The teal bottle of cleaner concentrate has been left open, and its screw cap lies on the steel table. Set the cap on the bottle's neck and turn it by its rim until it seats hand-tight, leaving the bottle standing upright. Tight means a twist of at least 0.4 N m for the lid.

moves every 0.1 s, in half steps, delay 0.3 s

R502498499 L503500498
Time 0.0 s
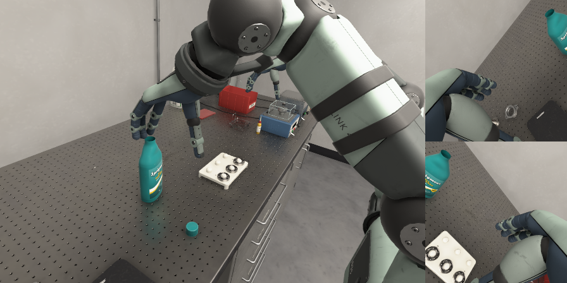C528 R544557433500600500415500552081t513490603i518589604m503589605r489590602e617541387 L488548328501600499585499447081t513510603i518411604m503411605r489410602e556540287

hold
Ri501500500r500491501 L502498499
Rm501500500r500464495
R503500498i502500500m502500500r502447473
Rr502458456
Rr502482464
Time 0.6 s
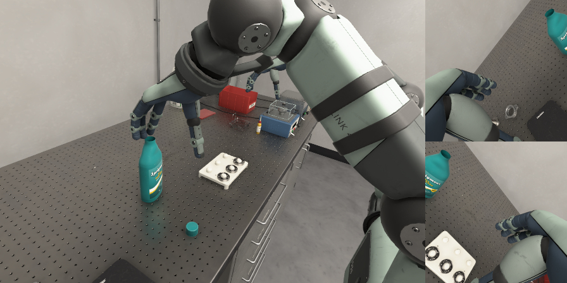C528 R544557433500600500415501552081t513490603i518589604m503589605r489583603e617541387 L488548328501600499585499447081t513510603i518411604m503411605r489410602e556540287

Rr501497482
Rr500499494
Rr500500495
Rr500500497 Lt500501500i500498500
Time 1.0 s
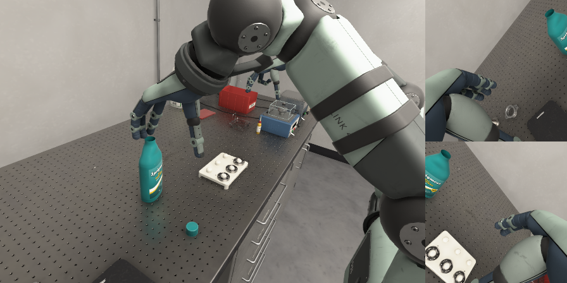C528 R544557433500600500415501552081t513490603i520589604m505589605r491534561e617541387 L488548328501600499585499447081t513510603i518411604m503411605r489410602e556540288

Lt500507497i500492496m500495498r500498499
Lt500513493i500486492m500490494r500492496
Lt499517489i500481487m500483488r500488493
Lt500514489i500485490r500483488
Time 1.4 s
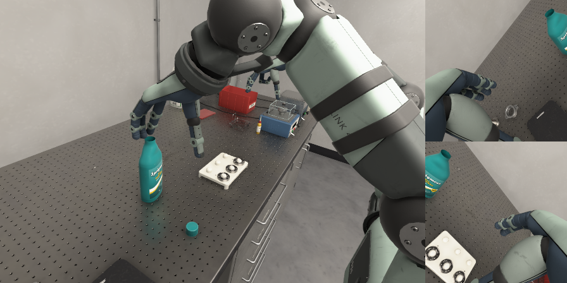C528 R544557433500600500415501552081t513489603i520589604m505589605r492534556e617541387 L488548328501600499585499447081t513511603i518410604m503410605r489410602e556540288

Li500491492m500491493
Li500496495m500494495r500492493
Lt500502498
Lm500498499
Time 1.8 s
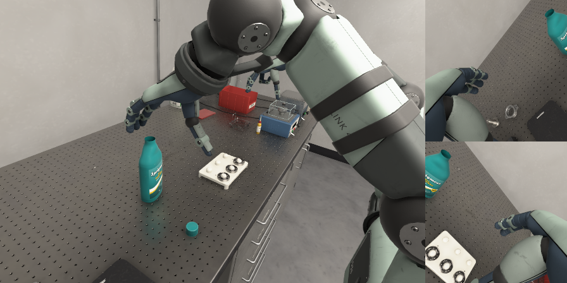C528 R544557433500600500415501552081t513489603i520589604m505589605r492534556e617541387 L488548328501600499585499447081t512529592i518392593m503394594r489394593e556540288

R500496497 L503496498
R500488497e497490502 L503488498e497488500
R503476498e500476503 L500476497e497476500
R503464498e500464503 L502464496e497464500
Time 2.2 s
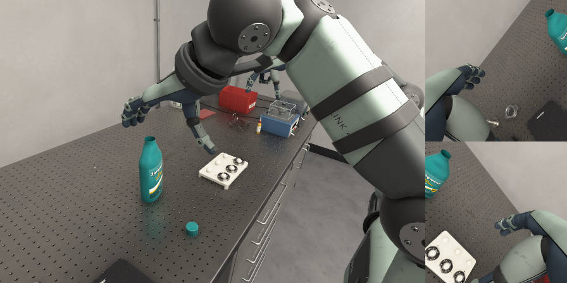C528 R544557433500600499415501552081t513489603i520589604m505589605r492534556e617541387 L488548328501600499585499447081t512531589i518390589m503389591r489390588e556540288

R503454498e494460499 L503454498e498460507
R502446499e486458495 L503446498e498460514
R502446499e486460495 L502448499e497462512
R502454499e492460499 L502454499e498460507
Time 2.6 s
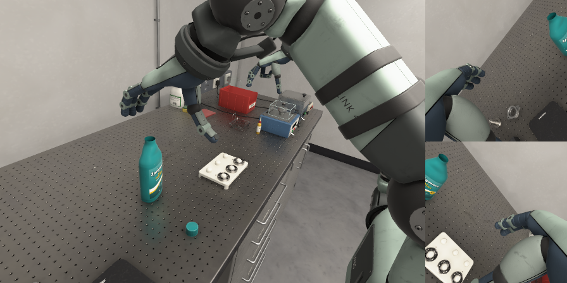C528 R544551432500600500415501552081t513489603i520589604m505589605r492534556e617536387 L488542328501600499585499447081t512531589i518390589m503389591r489389588e556535288

R500458497e497460502 L502458499e497460502
R503460498e500460503 L502460499e497458500
R503458498e498460501 L503460498e497460500
R503456498e496460501 L503456498e497460502
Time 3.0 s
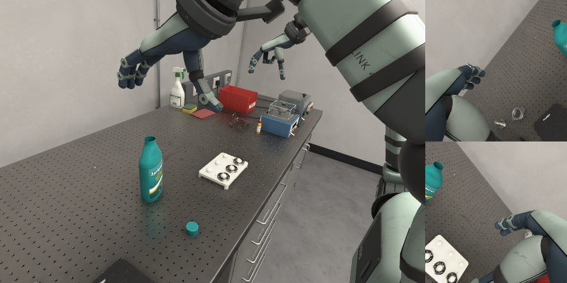C528 R544541433501600499415501552081t513489603i520589604m505589605r492534556e615527386 L488532328501600499585499447081t512531589i518390589m503389591r489389588e556526289

R502458499e497460502 L503458498e497460502
R502458499e497460502 L502460499e497460502
R503458498e497460502 L500460497e497460502
R502458496e497460502 L500458497e497460502
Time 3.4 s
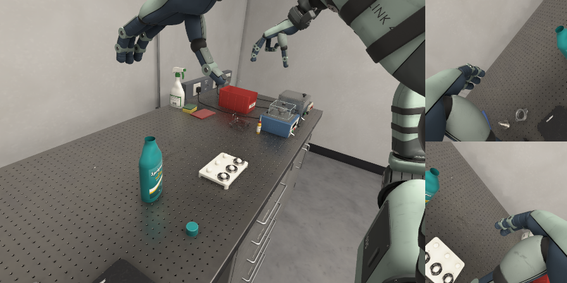C528 R544532433500600500415501552081t513489603i520589604m505589605r492534556e615518386 L488523328501600499585499447081t512531589i518390589m503389591r489389588e556517289

R500460497e500460503 L503458498e497458500
R502456499e496458501 L503456498e497458502
R503454498e496458501 L503456498e497458502
R503456498e498458501 L503458498e497458502
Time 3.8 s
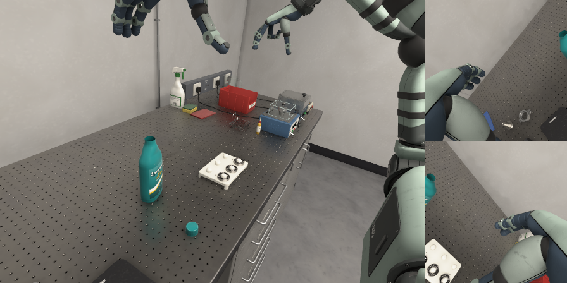C528 R544523433500600499415501553081t513489603i520589604m505589605r492534556e615509386 L488514328501600499585499447081t512531589i518390589m503389591r489389588e556509289

R503462498e502458503 L503462498e498458497
R503470498e506458508 L502468499e497458490
R503480498e506472508 L503480498e496470491
L502490496e496488498
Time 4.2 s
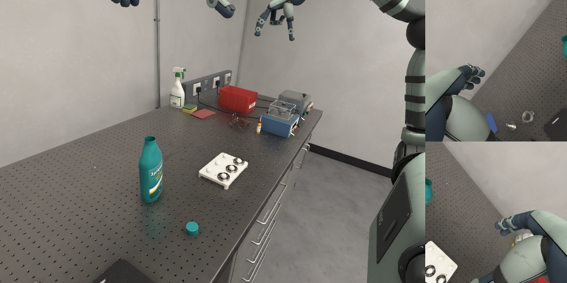C528 R544514433500600500415501552081t513489603i520589604m505589605r492534556e616500386 L488505328501600499585499447081t512531589i518390589m503389591r489389588e556499289

hold
hold
hold
hold
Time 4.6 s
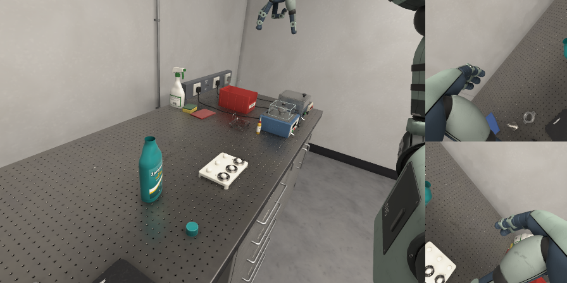C528 R544511433500600499415501552081t513489603i520589604m505589605r492534556e617494387 L488502328501600499585499447081t512531589i518390589m503389591r489389588e556493287

R482514493501498502500t500502501i500495501m500498500 L501526502509496499500
R462534488t500505501i500492501m500494500 L498556507518490494500
R441554484502496503500t500508501i500490501m500491500 L495580506527486493500
R426564480504494505500t500507501i500495500m500490500 L490596507531484492500
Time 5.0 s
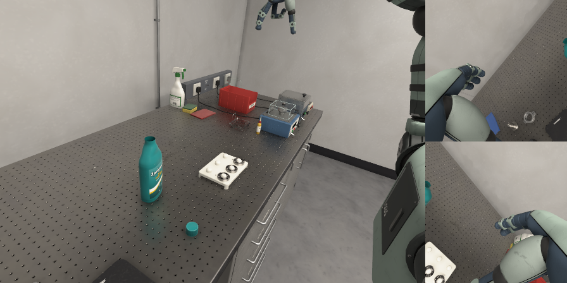C528 R544511433500600499415501552081t513489603i520589604m505589605r492534556e617494387 L488502328501600499585499447081t512531589i518390589m503389591r489389588e556493287

R419570480504494505500t500505500i500496500m500495500 L493600510535484494500
R420570482504496505500t500505500i500496500m500495500 L495604516535484494500
R425570485502496506500t500504500m500496500 L499604518534484492500e427578427
R428570486502494506500t500501500i501500500m500499500 L500604520534482492500e424586444
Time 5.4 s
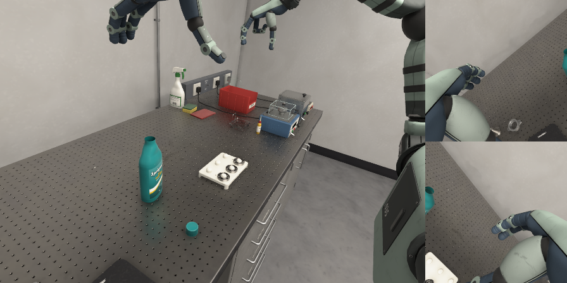C528 R530523430498600501413498549069t513498605i520578606m505579605r492534556e615496392 L487521331505598520590504457081t512531589i518390589m503389591r489389588e544498264

R426568487502494506500t500509500i500496500m500496500r500500499 L499604518534482492500e437584454
R424570484502494506500t500501500i500499500m500499500 L497606517534482492500
R424570484502494506500t500504500i500499500m500497500 L497608517534484492500
R424568484504494505500t500498500i500502500m500501500 L497608517534484492500
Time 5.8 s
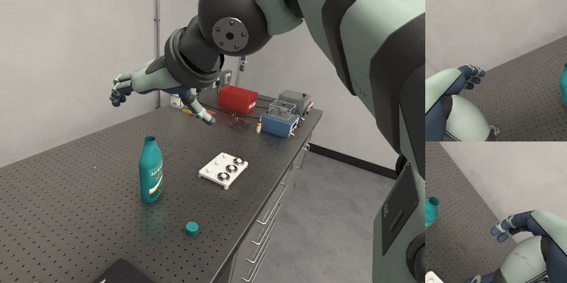C528 R513539426495600503412494546062t513502605i520575606m505576605r492534556e607501397 L485542336504590544595510471081t512531589i518390589m503389591r489389588e529514247

R425568485504494505500i500501500r500500501 L497608517534484492500
R425570485502494506500 L497606520535482494500
R425570485502496506500 L497606520535482494500
R426570487502496506500 L500606520534484492500
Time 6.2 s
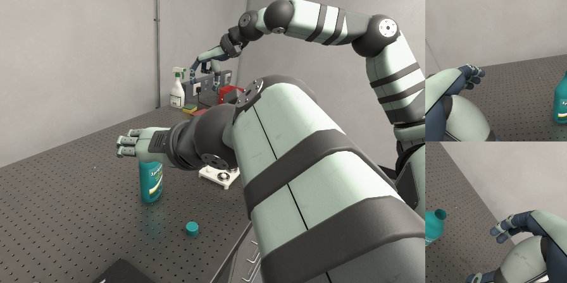C528 R498552423492600504410491543056t513505605i520574606m505574605r492534555e594508398 L484562340503577563598510483081t512531589i518390589m503389591r489389588e520529239

R431566486502496506500 L499600518532484494500
R435562485504494505500 L497594517531484495500
R439558488504496505500 L499586516529486496500
R446552490501496504500 L501578514526488496500
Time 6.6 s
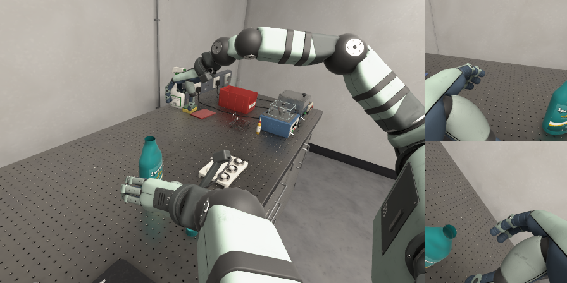C528 R479569419488599505409487539058t513504605i520575606m505575605r492534556e580519396 L483588345497557582600507499081t512531589i518390589m503389591r489389588e514543238

R457542492501498504500 L501562512522490496500
R471530494501498504500 L501544509519492499500
R486516495 L502524506513494501500
hold
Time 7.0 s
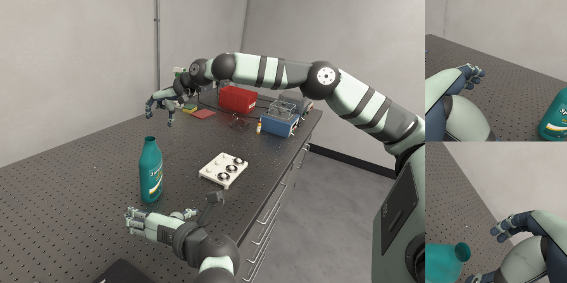C528 R465581417485599506408484536058t513504605i520575606m505575605r492534556e567534391 L482606348490541591599501511081t512531589i518390589m503389591r489389588e509558242

R507498500 L504498502
hold
hold
hold
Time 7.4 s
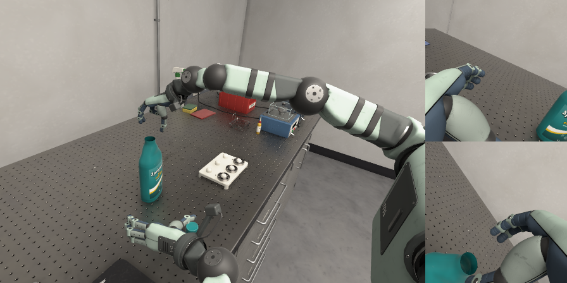C528 R461584416484599506408483535058t513504605i520575606m505575605r492534556e563543387 L481610349487534593599500514081t512531589i518390589m503389591r489389588e506565247

hold
R507500500 L506496501
hold
L507496500
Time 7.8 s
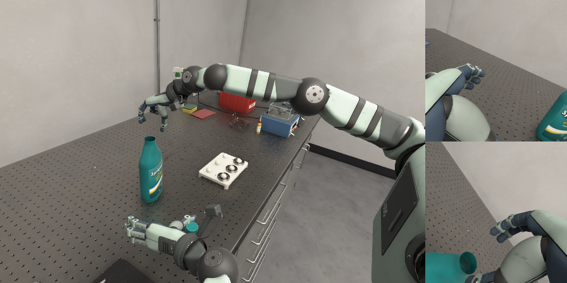C528 R461584416484598506408483535058t513504605i520575606m505575605r492534556e562543387 L481610349487534593599500514081t512531589i518390589m503389591r489389588e506565248

hold
hold
hold
R503516508502500503500
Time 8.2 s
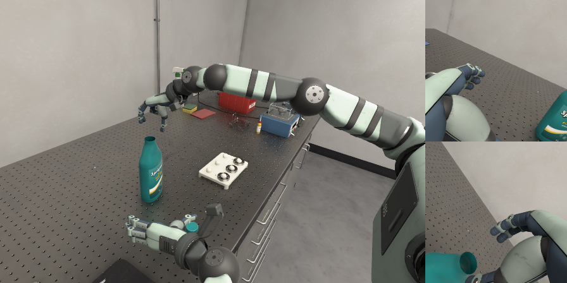C528 R461584416484598506408483535058t513504605i520575606m505575605r492534556e562543387 L482610349487534593599500514081t512531589i518390589m503389591r489389588e506565248

R499530516505500506500 L504498502
R500534517503500508500
R501524514502500506500
R505512506
R506502501
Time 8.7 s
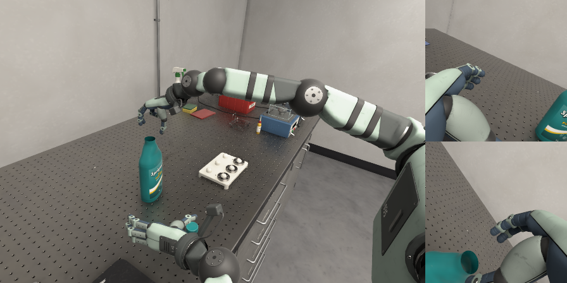C528 R461588417482598508408480535058t513504605i520575606m505575605r492534556e562544388 L482610349487534593599500514081t512531589i518390589m503389591r489389588e506565248

hold
hold
hold
hold
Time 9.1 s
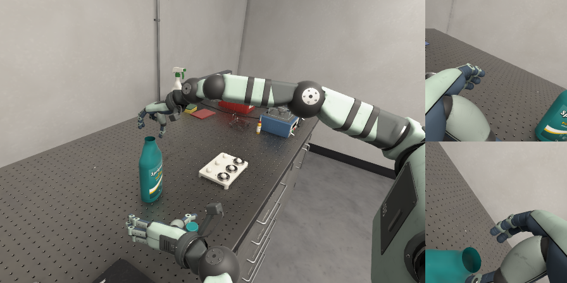C528 R460591419479597508409478535058t513504605i520575606m505575605r492534556e563546390 L482610349487534593599500514081t512531589i518390589m503389591r489389588e506565248

R507518502t500502500i500498500m500497500
R506534501t500504500i500496500m500495500
R506538501m500495500
R506528501t500504500i500496500m500495500
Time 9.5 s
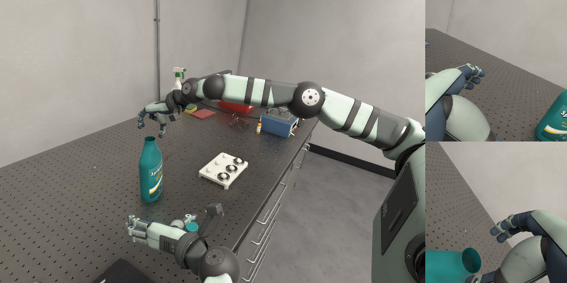C528 R460591419479597508409478535058t513504605i520575606m505575605r492534556e562546390 L482610349487534593599500514081t512531589i518390589m503389591r489389588e506565248

R507516500t500504500i500496500m500495500
R507504500498500501500t500504500i500495500m500495500
Rt500504500i500495500m500495500
Rt500504500i500495500m500495500
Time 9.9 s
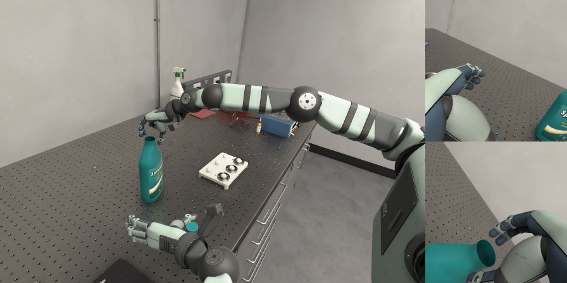C528 R459599420479598508409478535049t513508605i520570606m505569605r492534556e562549391 L482610349487534593599500514081t512531589i518390589m503389591r489389588e506565248

Rt500504500i500494500m500495500
Rt500504500i500494500m500499500
Rt500505500i500494500m500501500
Rt500505500i500499500
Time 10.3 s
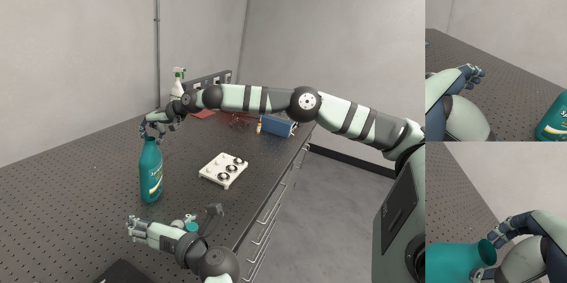C528 R459599420479597508409478535038t513513605i520564606m505563605r492534556e562549391 L482610349487534593599500514081t512531589i518390589m503389591r489389588e506565248

Rt500505500
Rt500505499i499494499m500496499r500500499
Rt500512497i499488497m500492498r500500498
Rt501513497i499487497m500491498r500500497
